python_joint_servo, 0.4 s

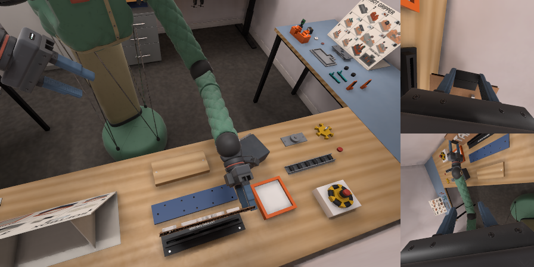R joints 104 67 -91 122 -68 54 74, 682 -205 496, 25 65 -71, -26 -66 -70, 50. L joints 41 12 -35 74 12 -27 111, 1081 27 173, 91 -35 -21, 21 -3 98, 51. Torso joints 769. Camera 1112 -219 823, -43 37 -83, 61 79 4
right.servo_j([1.820, 1.167, -1.583, 2.129, -1.183, 0.945, 1.292])
right.gripper.move(0.050)
left.servo_j([0.719, 0.201, -0.602, 1.295, 0.211, -0.467, 1.942])
left.gripper.move(0.051)
torso.move(0.769)

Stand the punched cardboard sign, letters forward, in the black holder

right.servo_j([1.821, 1.167, -1.583, 2.132, -1.184, 0.944, 1.295])
left.servo_j([0.769, 0.184, -0.655, 1.160, 0.290, -0.475, 1.917])
left.gripper.move(0.041)
